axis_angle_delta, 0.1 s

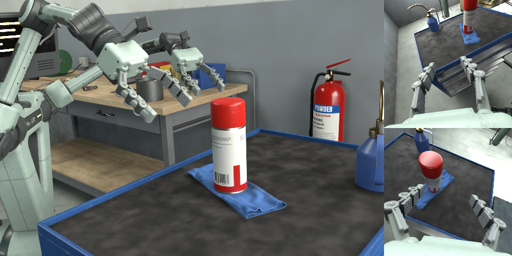R 559 -489 169, 63 -39 -67, -53 -84 -1, 110. L 656 -121 141, 38 -78 -50, -90 -44 0, 65. Camera 576 -1196 331, 3 96 -27, 100 -4 -6

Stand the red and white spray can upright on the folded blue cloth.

right position: -2.5 -1.7 0.9; rotation: 0.50 0.82 -0.28 5.3
left position: 0.0 0.0 0.0
